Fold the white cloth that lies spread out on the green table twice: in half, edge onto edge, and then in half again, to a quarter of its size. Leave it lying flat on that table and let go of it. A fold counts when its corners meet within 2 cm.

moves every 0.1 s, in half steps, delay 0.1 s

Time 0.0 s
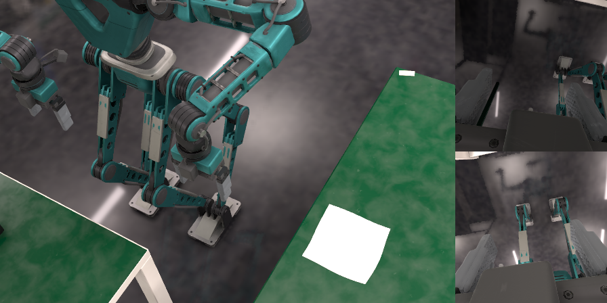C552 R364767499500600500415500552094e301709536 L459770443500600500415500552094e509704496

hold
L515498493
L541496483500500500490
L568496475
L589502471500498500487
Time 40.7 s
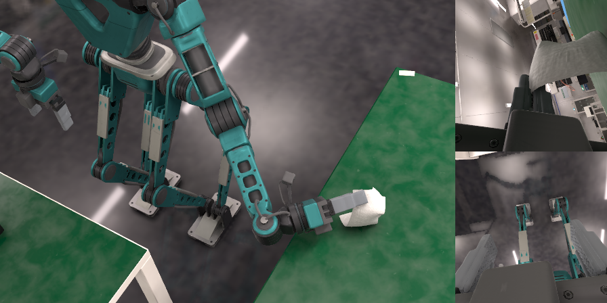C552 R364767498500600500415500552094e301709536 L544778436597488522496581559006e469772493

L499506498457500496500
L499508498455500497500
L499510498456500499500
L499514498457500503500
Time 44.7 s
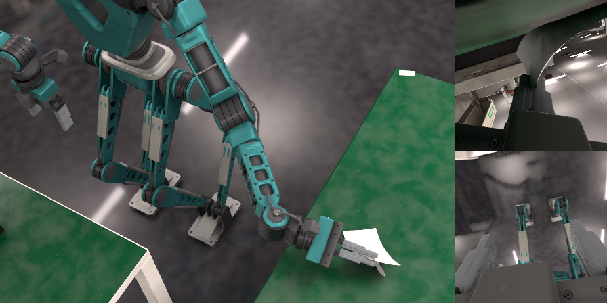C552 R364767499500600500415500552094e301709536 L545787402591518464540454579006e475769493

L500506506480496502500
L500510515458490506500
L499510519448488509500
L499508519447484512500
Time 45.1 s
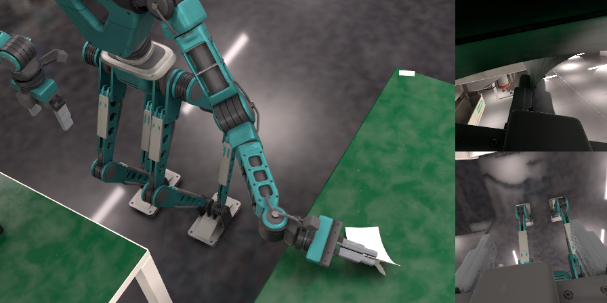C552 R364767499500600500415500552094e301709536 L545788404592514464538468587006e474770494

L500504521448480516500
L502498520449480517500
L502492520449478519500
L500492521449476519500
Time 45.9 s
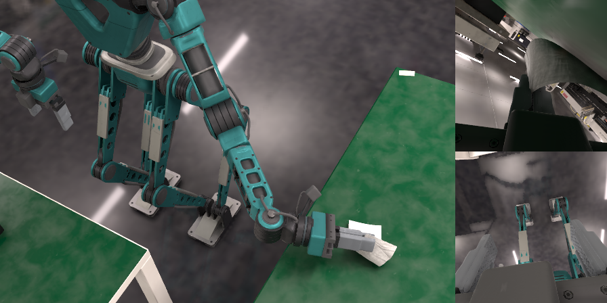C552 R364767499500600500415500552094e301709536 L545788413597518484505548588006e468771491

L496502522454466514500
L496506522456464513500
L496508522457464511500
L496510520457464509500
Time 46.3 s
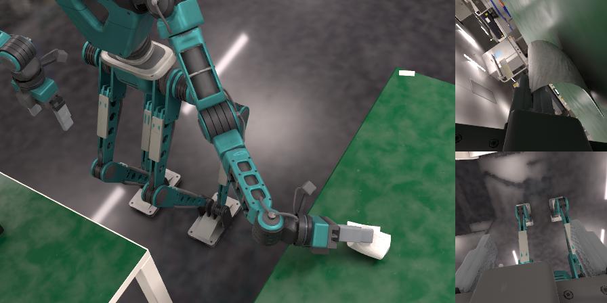C552 R364767499500600500415500552094e301709536 L545788418597526501479574564006e465768486

L493512519456462507500
L493514519458462506500
L493516517459460504500
L490518516459460502500
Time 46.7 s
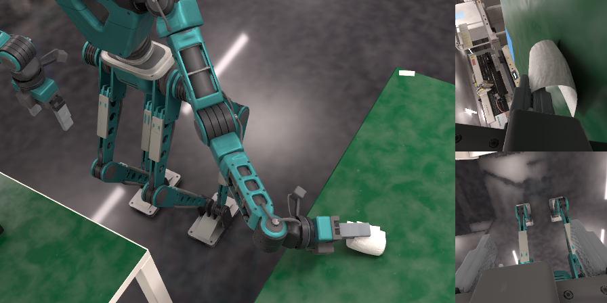C552 R364767499500600500415500552094e301709536 L543791423592535518461588528006e465762480

L489518514462464499500
L491516511468468499500
L494510508482482501500
L499502502494494500500
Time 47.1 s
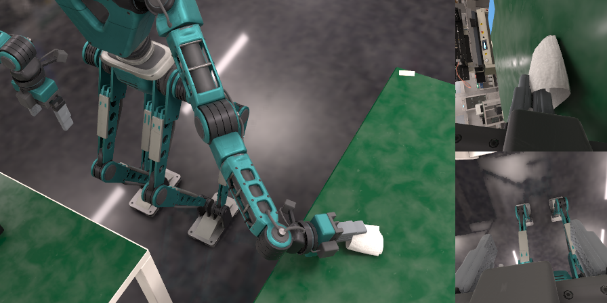C552 R364767499500600500415500552094e301709536 L541795426585542533459591492006e468751473

hold
L500500500500500500500
hold
L500500500
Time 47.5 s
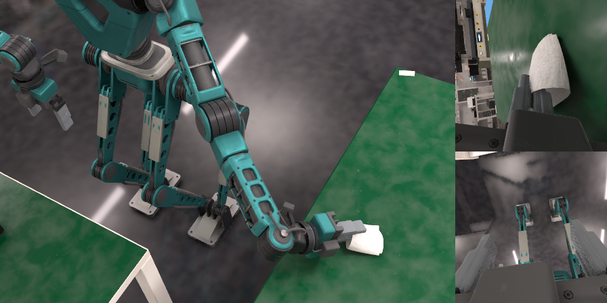C552 R364767499500600500415500552094e301709536 L541795426584543534459590488006e468750473

hold
hold
L502500499500506500500
L502500506500514500500
L502502512500516500500
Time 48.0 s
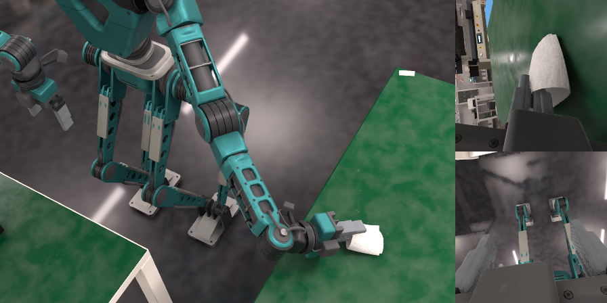C552 R364767499500600500415500553094e301709536 L541795426584543532459590489006e467753474

L504500513500516500500
L503500511500514500500
L503500510500512500500
L502500506500508500500
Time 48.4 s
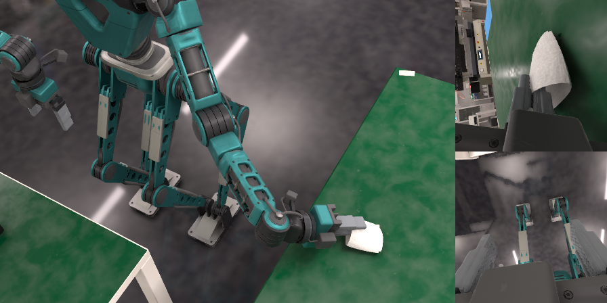C552 R364767499500600500415500553094e301709536 L542795429588543522457590494006e463766484

hold
hold
hold
L502494501499500498513
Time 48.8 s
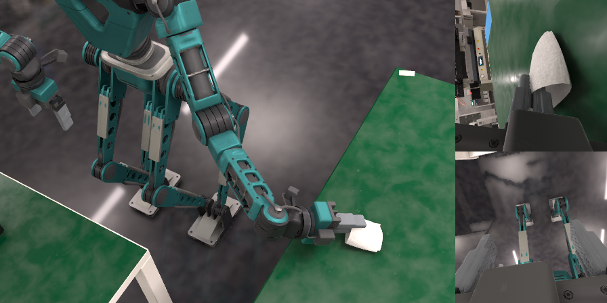C552 R364767499500600500415500552094e301709536 L542795429588543518457590496006e462769486

L504488501500500500526
L506486500500500500500
L506488500499500502522
L506494500498506513500
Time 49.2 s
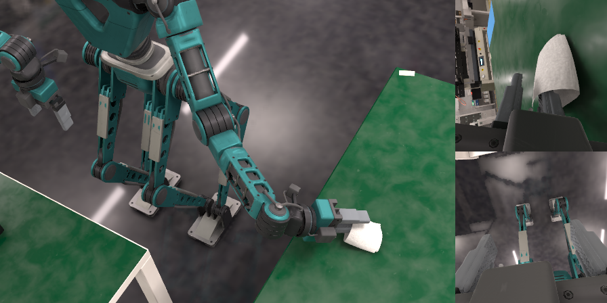C552 R364767499500600500415500552094e301709536 L543793429588543518457590496028e463769486

L503500497497512526500e489502499
L499504496497514532500
L496508495495516533500
L497508497495516533500
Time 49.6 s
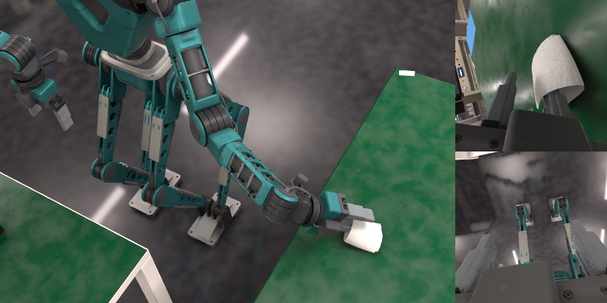C552 R364767498500600500415500553094e301709536 L543793429579560510440580498036e461769486

L494506495495514533500
L493506496496514535500
L491506497495514533500
L487504498498510520500
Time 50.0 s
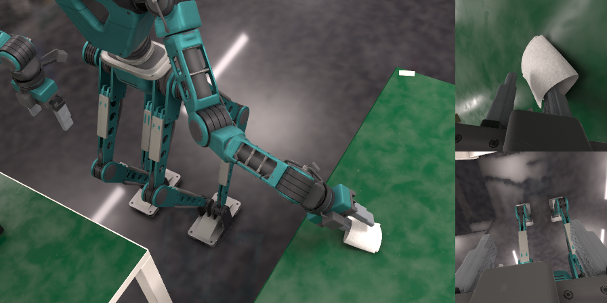C552 R364767499500600500415500552094e301709536 L542795428562579499421562504036e461767484

L481502499
L475502501
L473500502
L476498503
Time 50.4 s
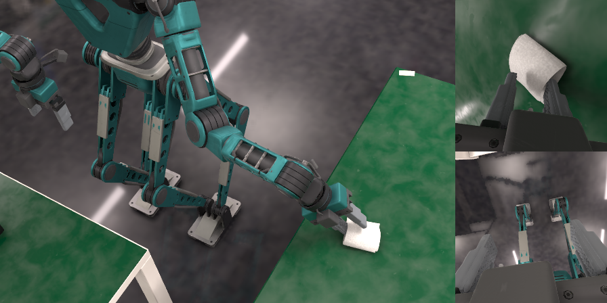C552 R364767499500600500415500552094e301709536 L537795428557582496418557506036e459767484

L474498504
L473498502
L477498501
L487498500
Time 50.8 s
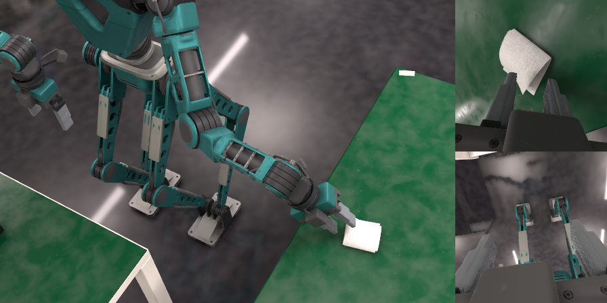C552 R364767499500600500415500552094e301709536 L532795428557582496418557506036e455769485

hold
hold
L500500500
L500496500
L506484498501504502500
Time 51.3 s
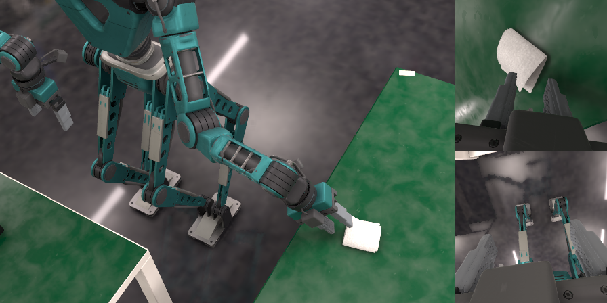C552 R364767499500600500415500552094e301709536 L530794428557582496418557506036e454770485

L511472495501510504500
L522474489500518508500
L531484486501524510500
L533506486501520510500
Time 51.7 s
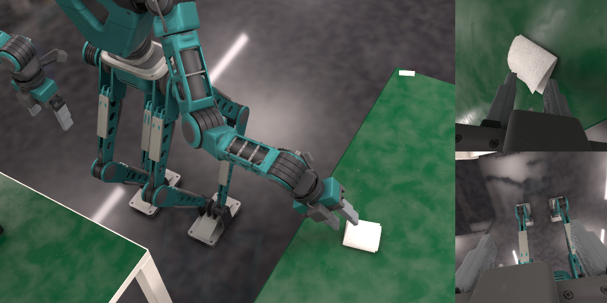C552 R364767499500600500415500552094e301709536 L534789427553584491417554514036e457767483

L528526489500512506500
L517534493501506502500
L508534498
L504526499
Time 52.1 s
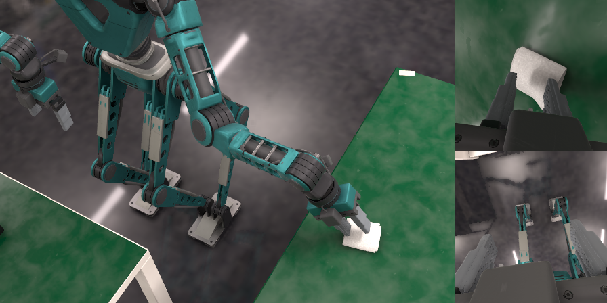C552 R364767499500600500415500553094e301709536 L539795425549586488416550522036e463765483

L500518500
L500512500
L498512501
hold
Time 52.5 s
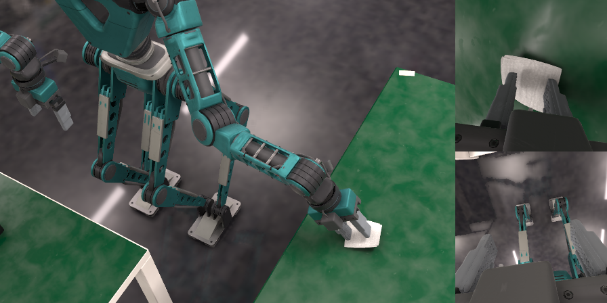C552 R364767499500600500415500553094e301709536 L540798425549586488416551522036e463766484

L500508500
L500508500501502502500
hold
L500500500
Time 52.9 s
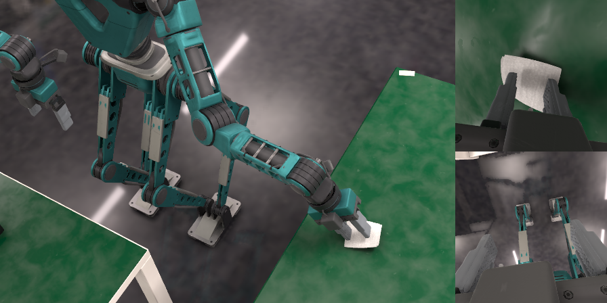C552 R364767499500600500415500552094e301709536 L540798425548587487416550522036e463766484

L498490501
L498474501
L494458502
L481446506e481492487
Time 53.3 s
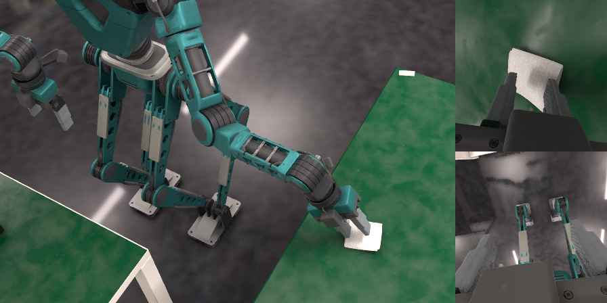C552 R364767499500600500415500552094e301709536 L539794425548587487416550522036e463766483

L467440508e473496487
L457446511
L452456514
L455470511
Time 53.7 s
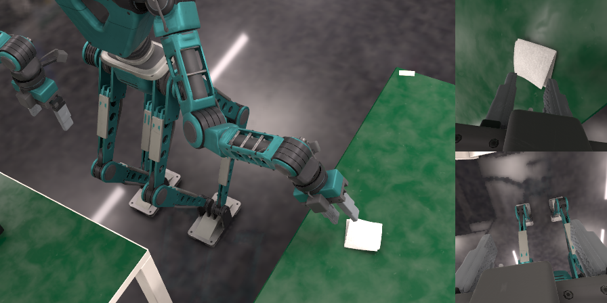C552 R364767499500600500415500552094e301709536 L531782427548587487416550522036e458765481

L465480508
L481492506
hold
L500500500
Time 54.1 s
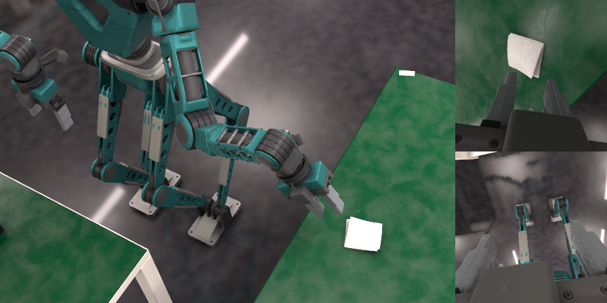C552 R364767499500600500415500552094e301709536 L525779429548587487416550522036e454767482

hold
L504500499
L521506502
L541516504
L554526507
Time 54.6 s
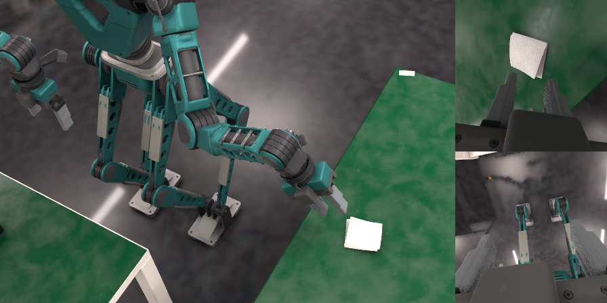C552 R364767499500600500415500552094e301709536 L528779429548587487416550522036e455767482

L559536507
L552546505
L539552505
L524548503
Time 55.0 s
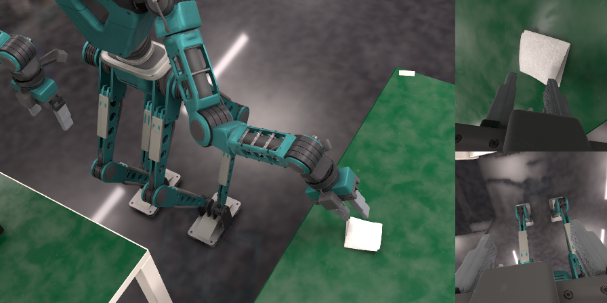C552 R364767499500600500415500553094e301709536 L540788430548587487416550522036e462766483

L511540501
L502530501
L496522501
L496516501
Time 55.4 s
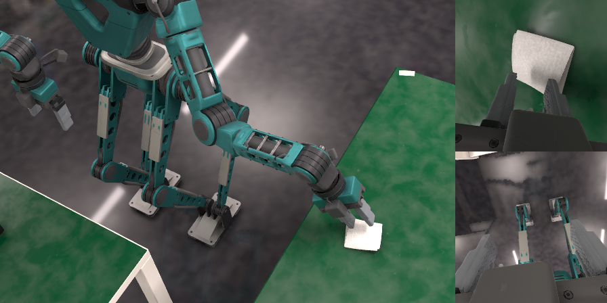C552 R364767499500600500415500553094e301709536 L542797431548587487416550522036e463768486

L496514501
L498510501
L498510499
hold
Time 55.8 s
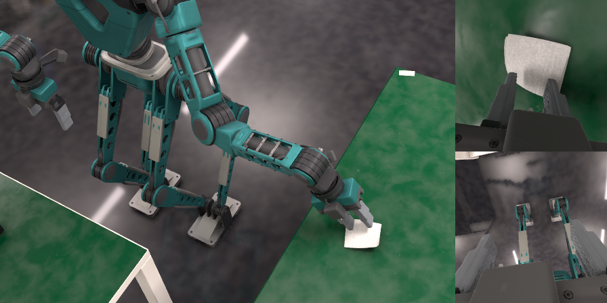C552 R364767499500600500415500552094e301709536 L542798431549586487416550522036e463769487

L498508501
L498502501
L498492501
L497474503
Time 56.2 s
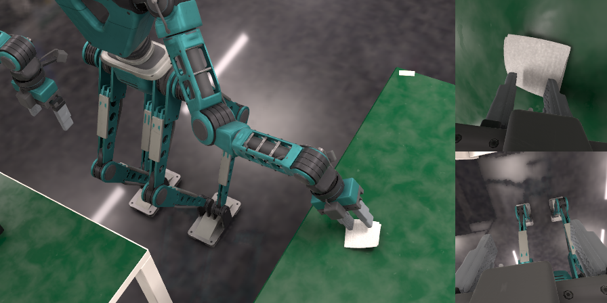C552 R364767499500600500415500552094e301709536 L541798431548587487416550522036e463769487

L497454509500500500511
L490442524
L482440539500500500524e481504499
L475448556
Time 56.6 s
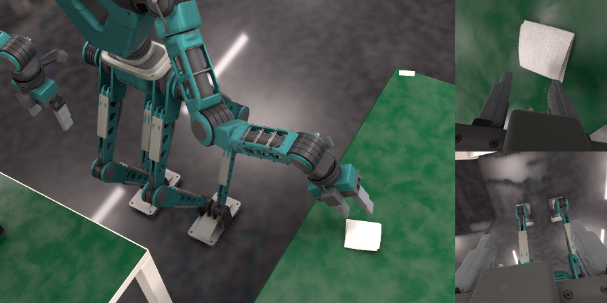C552 R364767499500600500415500552094e301709536 L540788435548587487416550522051e462769486

L472456565500498500510
L472466567
L474474566
L477482555
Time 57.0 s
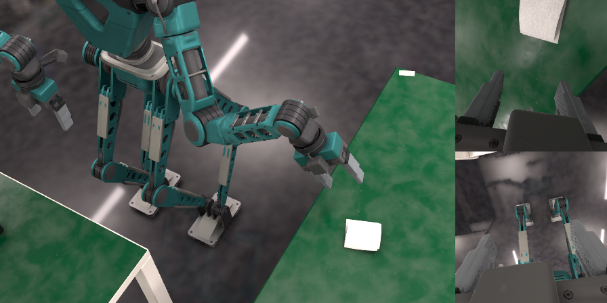C552 R364767498500600500415500552094e301709536 L534778448549586487416550522066e457772489

L483488541
L490496524
hold
hold
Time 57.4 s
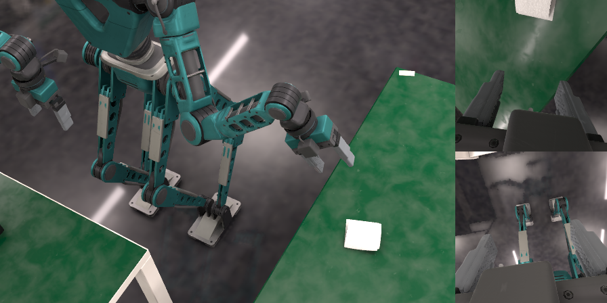C552 R364767499500600500415500552094e301709536 L530776456548586487416550522066e455775492

hold
hold
hold
hold
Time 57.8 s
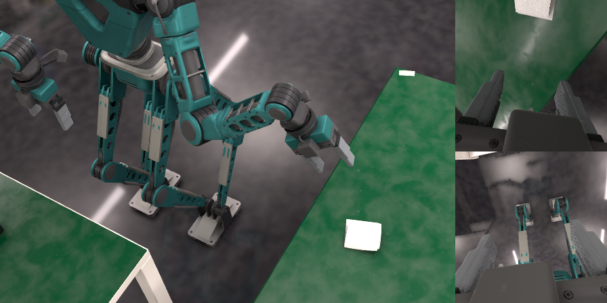C552 R364767499500600500415500552094e301709536 L530776456548587487416550522066e455775492

hold
hold
hold
hold
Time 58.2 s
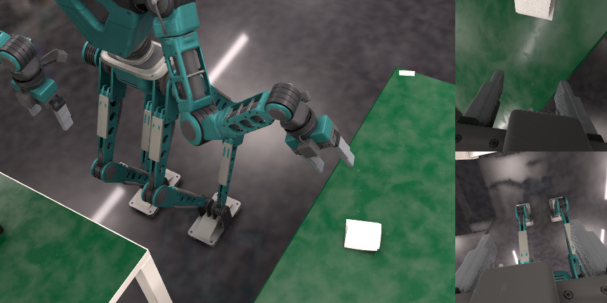C552 R364767499500600500415500552094e301709536 L530776456548587487416550522066e455775492

done
